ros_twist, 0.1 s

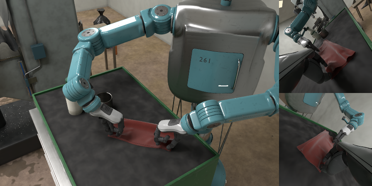R 456 -335 16, 0 2 -100, 1 100 2, 2, tips 15 35 123, 16 61 125, 6 44 72. L 470 -147 16, 8 -12 -99, 19 98 -10, 11, tips 15 -32 123, 15 -71 125, 7 -43 72. Camera 1059 -100 687, -78 -18 -61, -23 97 0

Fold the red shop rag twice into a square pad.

right_twist: {linear: {x: -0.002, y: -0.003, z: 0.098}, angular: {x: -0.12, y: 0.00, z: -0.04}}
right_gripper: {position: 0.004}
right_thumb: {thumb_x: 0.000, thumb_y: 0.000, thumb_z: 0.000}
right_index: {index_x: 0.000, index_y: 0.000, index_z: 0.000}
right_middle: {middle_x: 0.000, middle_y: 0.000, middle_z: 0.000}
left_twist: {linear: {x: -0.003, y: -0.002, z: 0.032}, angular: {x: 0.00, y: 0.00, z: 0.00}}
left_gripper: {position: 0.015}
left_thumb: {thumb_x: -0.002, thumb_y: 0.042, thumb_z: 0.002}
left_index: {index_x: 0.000, index_y: 0.000, index_z: 0.000}
left_middle: {middle_x: 0.000, middle_y: 0.001, middle_z: 0.012}
